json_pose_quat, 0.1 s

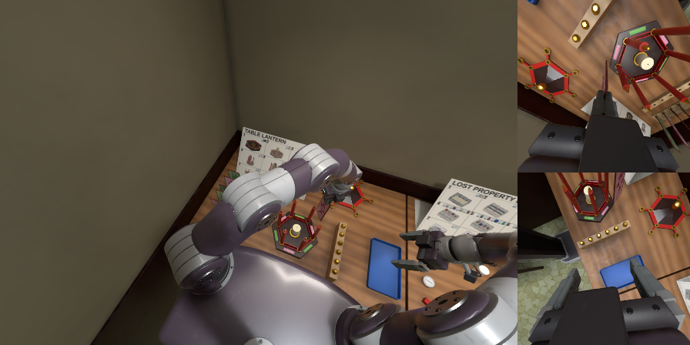R 359 -323 1132, 9 40 -91, 98 -21 0, 92. L 501 -78 1044, 7 5 -100, -55 84 0, 3. Base. Camera 10 25 1817, 53 23 -81, 39 -92 0
{"right": {"position": [0.359, -0.323, 1.132], "rotation": [0.131, -0.759, -0.616, -0.163], "gripper": 0.092}, "left": {"position": [0.501, -0.078, 1.044], "rotation": [0.042, -0.286, 0.957, 0.015], "gripper": 0.003}, "base": [0.000, 0.000, 0.000]}

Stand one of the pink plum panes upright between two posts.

{"right": {"position": [0.358, -0.323, 1.132]}, "left": {"position": [0.475, -0.087, 1.031], "rotation": [0.042, -0.265, 0.963, 0.010], "gripper": 0.000}}
